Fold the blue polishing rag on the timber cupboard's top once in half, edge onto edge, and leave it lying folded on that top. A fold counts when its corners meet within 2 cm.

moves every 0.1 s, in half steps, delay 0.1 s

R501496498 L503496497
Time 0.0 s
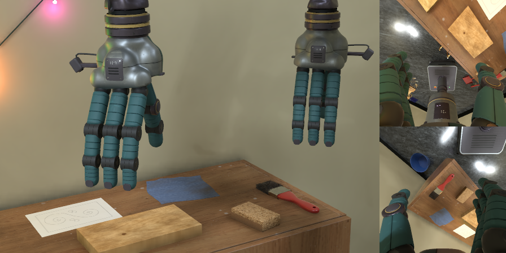C516 R580615632500600500469500405202t500381732i537616735m500616735r463616735e646447591 L470602543499600500530500595202t500620732i537383734m500383734r463383734e549470477

R489498501500496500500t500506500i500494500m500494500r500494500
R466504505500490500500t500511500i500489500m500489500r500489500
R441508512500486500500t500511500i500489500m500489500r500489500 L500498497
R423512518500482500500t500509499i500489499m500489499r500489499
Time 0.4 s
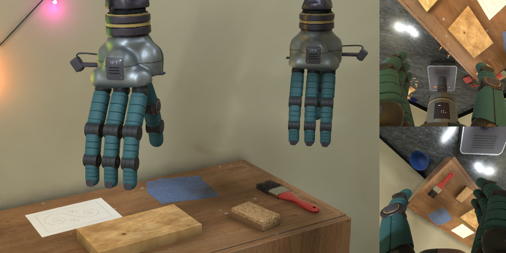C516 R575616633500600500474500404191t500389733i537608735m500608735r463608735e644448592 L470602543499600500530500595202t500620732i537383734m500383734r463383734e549470477

R412514524502478501500t500507499i500489499m500489499r500489499
R404516525502474501500t500506500i500489500m500489500r500489500
R401518525502474501500t500506500i500488500m500488500r500488500
R400520524503476503500t500508500i500487500m500487500r500487500
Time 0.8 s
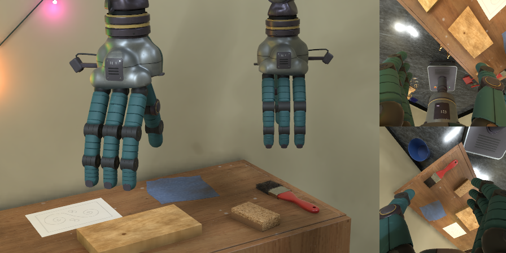C516 R555620638502600499491499400169t500397732i537594734m500594734r463594734e629455599 L470602543499600500530500595202t500620732i537383734m500383734r463383734e549470477

R401522525503478505500t500508500i500488500m500488500r500488500
R401524525503478505500t500509500i500488500m500488500r500488500
R401526528505478504500t500509499i500494500m500494500r500494500
R400528527505478504500t500510499i500495500m500495500r500495500 L501496498
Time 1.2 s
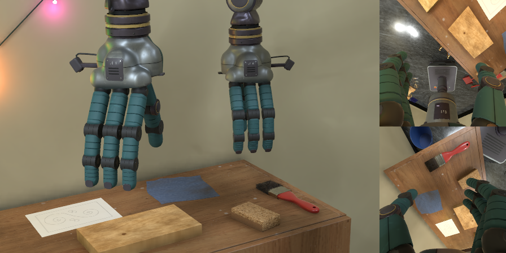C516 R533626644502600498509498400145t500406732i537579734m500579734r463579734e613467606 L470602543499600500530500595202t500620732i537383734m500383734r463383734e550469477

R403528526503480505500t500511499i500497500m500497500r500497500
R404530525503482505500t500511500
R411530526503484505500t500503501i500496500m500496500r500496500
R418526521505484504500t500512501i500492500m500492500r500492500
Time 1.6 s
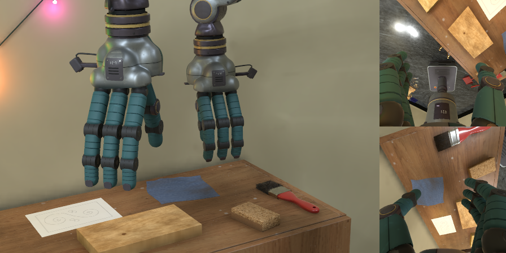C516 R511633649502600498524497403129t500418732i537576734m500576734r463576734e598483611 L470602543499600500530500595202t500620732i537383734m500383734r463383734e550469477

R436520519506488505500t500503500i500499500m500499500r500499500
R451514513505492507500t500508500i500498500m500498500r500498500
R472506508503494505500t500499499i500504500m500504500r500504500
R490500502t500498500
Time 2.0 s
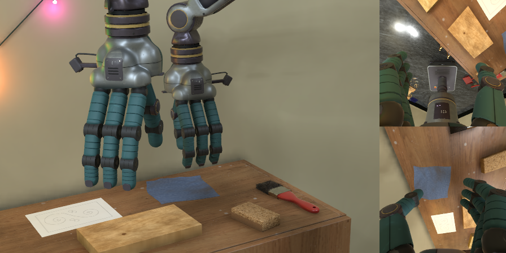C516 R498638653502600498533498406120t500424732i537572734m500572734r463572734e587496613 L470602543499600500530500595202t500620732i537383734m500383734r463383734e550469477

hold
hold
hold
hold
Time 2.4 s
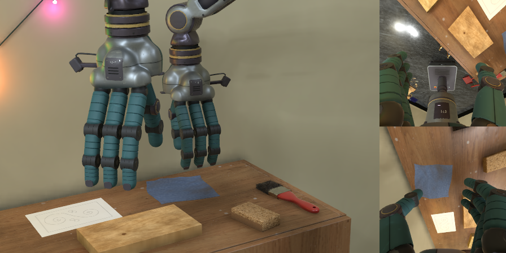C516 R498638653501600499534499406124t500422732i537575734m500575734r463575734e587497613 L470602543499600500530500595202t500620732i537383734m500383734r463383734e550469477

hold
R503492500
R504490498
hold
hold
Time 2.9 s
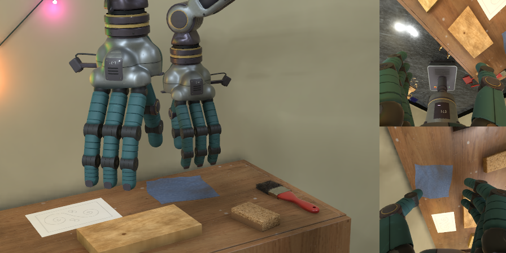C516 R498638653500600500533500406124t500422732i537575734m500575734r463575734e587496613 L470602543500600500530500595202t500620732i537383734m500383734r463383734e550470477

hold
R497500503t500505500i500495500m500495500r500495500
R494506510502502501500t500510500i500490500m500490500r500490500
R491512516502504501500t500512500i500488500m500488500r500488500
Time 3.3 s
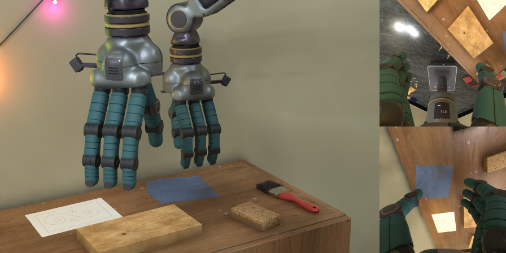C516 R497638654500600500533500406121t500424732i537573734m500573734r463573734e587496613 L470602543499600500530500595202t500620732i537383734m500383734r463383734e550470477

R490516521500504500500t500511500i500488500m500488500r500488500
R487518524500504500500t500511500i500488500m500488500r500488500
R487518524502504501500t500511500i500488500m500488500r500488500
R486522522t500512500i500488500m500488500r500488500
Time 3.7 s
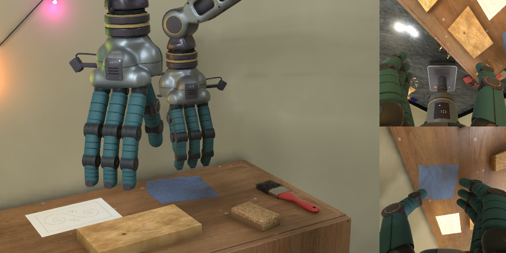C516 R494643659501600499530499405093t500437732i537558734m500558734r463558734e584503614 L470602543499600500530500595202t500620732i537383734m500383734r463383734e550469477

R487524521504504501500t500512500i500488500m500488500r500488500
R490528518t500512500i500489500m500489500r500489500
R494530513502502501500t500505500i500495500m500495500r500495500
R498532509t500506500i500496500m500496500r500496500
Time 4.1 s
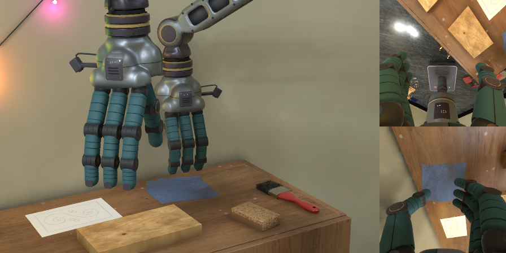C516 R492649664501600500528500404066t500450732i537544734m500544734r463544734e580511615 L470602543499600500530500595202t500620732i537383734m500383734r463383734e550469477

R499534504503502503500t500503499i500499500m500499500r500499500
R500532500t500509498i500496499m500496499r500496499
R501526496t500502499i500499500m500499500r500499500
R501518496t500507499i500497500m500497500r500497500
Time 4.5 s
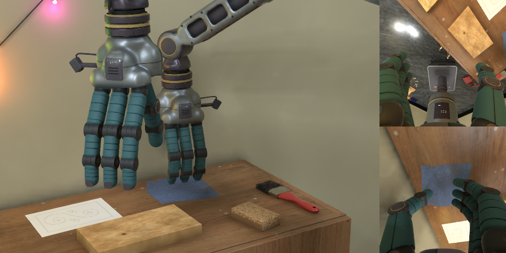C516 R491657665500600500527500404058t500456731i537542734m500542734r463542734e579518616 L470602543499600500530500595202t500620732i537383734m500383734r463383734e550469477

R502512494t500499501i500501501m500501501r500501501
hold
hold
hold
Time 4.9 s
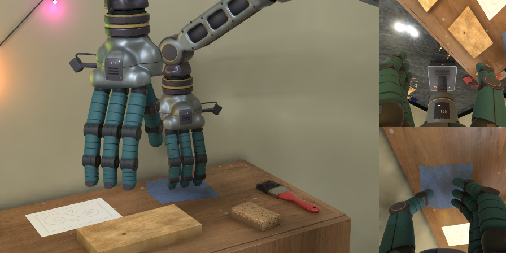C516 R491660665500600501527501404057t500456732i537542735m500542735r463542735e578519617 L470602543499600500530500595202t500620732i537383734m500383734r463383734e550469477

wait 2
R501498496
hold
R501496496
hold
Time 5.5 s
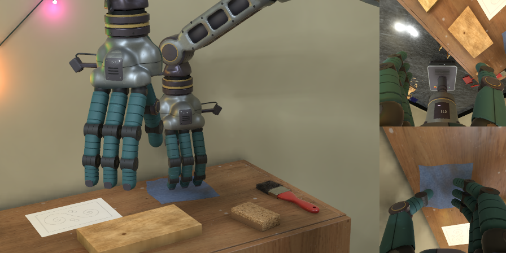C516 R491660665500600501527501404057t500456732i537542735m500542735r463542735e578519616 L470602543499600500530500595202t500620732i537383734m500383734r463383734e550469477

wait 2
R503500497500498500500
R503504497498498499500
R503506497
R501506498
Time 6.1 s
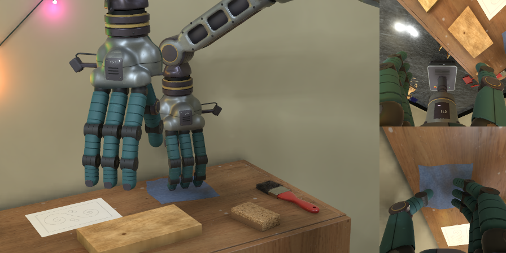C516 R491661664500600500528500404057t500456732i537542735m500542735r463542735e578520617 L470602543499600500530500595202t500620732i537383734m500383734r463383734e550469477

R501504498
R501504498
R501506498
R503506497
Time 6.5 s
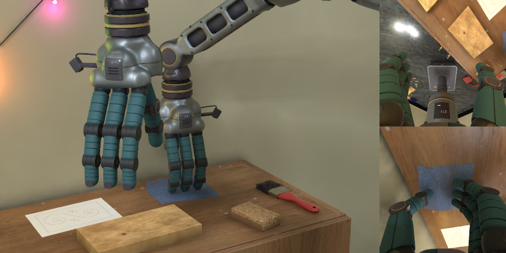C516 R491663664501600500528500404057t500456732i537542735m500542735r463542735e577522617 L470602543499600500530500595202t500620732i537383734m500383734r463383734e550469477

R503506497
R503496497
hold
hold
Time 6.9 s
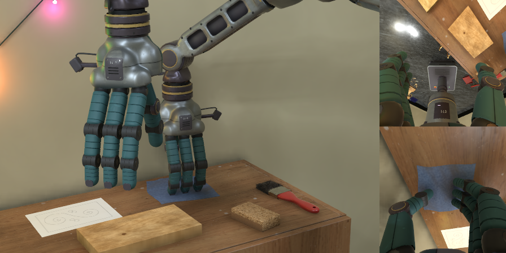C516 R491664665500600500528500404058t500456732i537542735m500542735r463542735e577522617 L470602543499600500530500595202t500620732i537383734m500383734r463383734e550469477

hold
hold
Rt500499500
hold
hold
R503498497
R503500497t500499500
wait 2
R501500498t500503500i500495500m500495500r500495500
R502500501t500509500i500490500m500490500r500490500
R500500503t500512500i500487500m500487500r500487500
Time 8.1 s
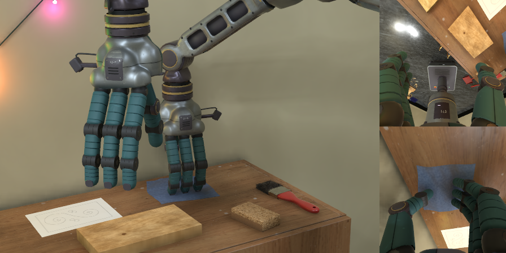C516 R491664665500600500528500404055t500456732i537540735m500540735r463540735e577522617 L470602543499600500530500595202t500620732i537383734m500383734r463383734e550469477

R499500504t500512500i500487500m500487500r500487500
R500500506t500512500i500489500m500489500r500489500
R500500506t500510501i500494500m500494500r500494500
R502500504t500504501i500496500m500496500r500496500
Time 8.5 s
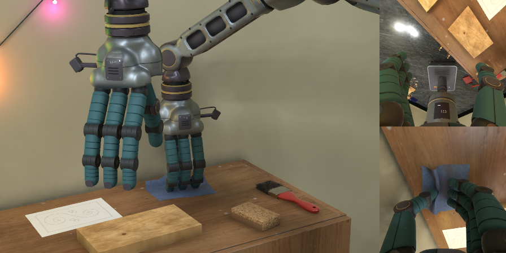C516 R491664666500600500528500404027t500470732i537525735m500525735r463525735e577524617 L470602543499600500530500595202t500620732i537383734m500383734r463383734e550469477

R502500504t500501500
R502500504t500503498i500496499m500496499r500496499
R500500506t500505498i500495499m500495499r500495499
R500498506
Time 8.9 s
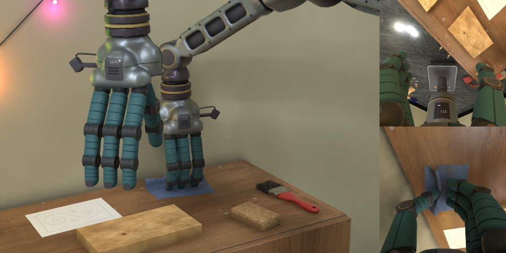C516 R490664668500600500528500404018t500475731i537522735m500522735r463522734e577525617 L470602543499600500530500595202t500620732i537383734m500383734r463383734e550469477

R500498506
R500498506t500501500
R500498506t500499501
R502500504t500498501
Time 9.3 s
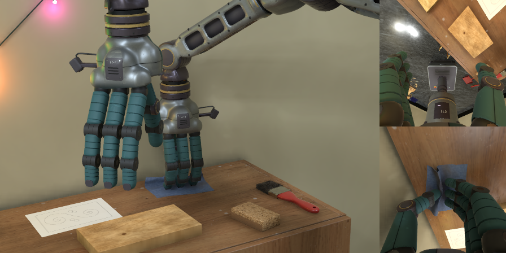C516 R490664669501600500528499404012t500478730i537518734m500518734r463518734e576528618 L470602543499600500530500595202t500620732i537383734m500383734r463383734e550469477

Rm500501500
Rt500497501i500501500r500501500
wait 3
R504500495t500496502i500501501m500501501r500501501
R504500493t500490502i500508501m500508501r500508501
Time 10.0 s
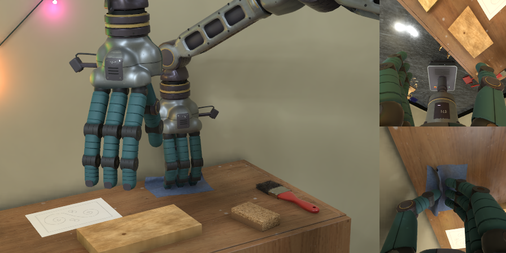C516 R489664670500600500528500404013t500478730i537519734m500519734r463519734e576528618 L470602543499600500530500595202t500620732i537383734m500383734r463383734e550470477

R505500491t500482502i500518501m500518501r500518501
R506500490t500478501i500522500m500522500r500522500
R506500490t500480501i500520500m500520500r500520500
R505500488t500483500i500515500m500515500r500515500
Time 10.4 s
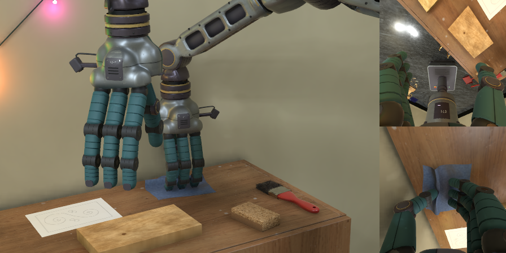C516 R490664669500600500528500404039t500466731i537533734m500533734r463533734e577526618 L470602543499600500530500595202t500620732i537383734m500383734r463383734e550470477

R505500488t500488500i500510500m500510500r500510500
R506500490t500491500
R506500490t500496500
R505500488t500504500i500498500m500498500r500498500
